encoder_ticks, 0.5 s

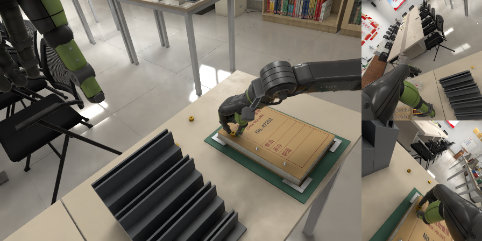R joints 39 65 -40 115 -133 74 -134, 485 -330 51, -1 -1 -100, 100 -9 0, 4, tips 15 34 124, 16 61 125, 7 45 63, -10 43 56, -22 42 51. L joints 113 7 -53 68 61 -115 50, 515 29 450, 0 0 -100, -100 0 0, 96, tips 15 12 123, 21 -106 124, 4 -106 125, -13 -107 122, -28 -104 102. Torso joints 331. Camera 270 132 567, 49 -57 -66, -83 -53 -16
2490,2789,1598,3357,534,2887,525,4,15,34,124,16,61,125,7,45,63,-10,43,56,-22,42,51,3331,2124,1443,2817,2743,739,2612,96,15,12,123,21,-106,124,4,-106,125,-13,-107,122,-28,-104,102,331

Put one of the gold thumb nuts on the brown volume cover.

2486,2791,1597,3358,533,2882,527,0,15,34,123,16,61,124,7,45,64,-10,43,57,-22,41,52,3332,2124,1443,2816,2743,739,2612,96,15,12,123,21,-106,124,4,-106,125,-13,-107,122,-28,-104,102,331
